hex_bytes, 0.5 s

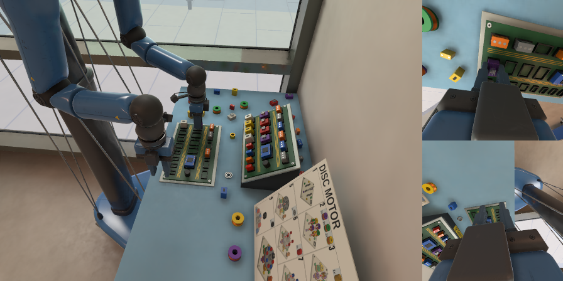R -150 593 458, 0 100 0, -99 0 11, 30. L -57 716 802, 0 100 0, -11 0 -99, 23. Base. Camera 761, 0 72 70, 100 0 0

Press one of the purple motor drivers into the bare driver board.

800800800800800800AE37CD805848800800800FFF800800800
